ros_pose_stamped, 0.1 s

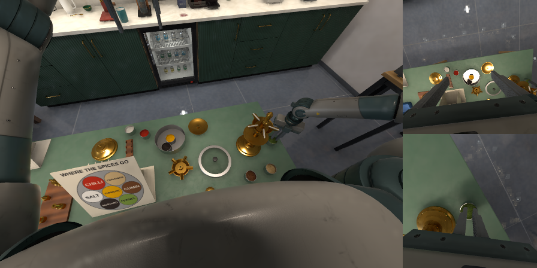R 402 -525 61, 0 0 -100, -63 -77 0, 16. L 734 77 539, 0 0 -100, 0 -100 0, 128. Base. Head -12 60. Camera 121 -17 764, 49 -10 -87, -21 -98 0
right_pose: {position: {x: 0.4021, y: -0.5247, z: 0.0615}, orientation: {x: 0.942, y: -0.336, z: -0.002, w: 0.001}}
right_gripper: {position: 0.0159}
left_pose: {position: {x: 0.7337, y: 0.0768, z: 0.5387}, orientation: {x: -1.000, y: -0.001, z: 0.001, w: 0.001}}
left_gripper: {position: 0.1280}
base: {forward: 0.0000, left: 0.0000, turn_left: 0.000}
head: {pan: -0.211, tilt: 1.045}

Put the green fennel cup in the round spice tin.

right_pose: {position: {x: 0.4011, y: -0.5212, z: 0.0590}, orientation: {x: 0.942, y: -0.336, z: -0.003, w: 0.001}}
left_pose: {position: {x: 0.7335, y: 0.0767, z: 0.5389}, orientation: {x: -1.000, y: -0.001, z: 0.002, w: 0.001}}
base: {forward: 0.0001, left: -0.0001, turn_left: 0.000}
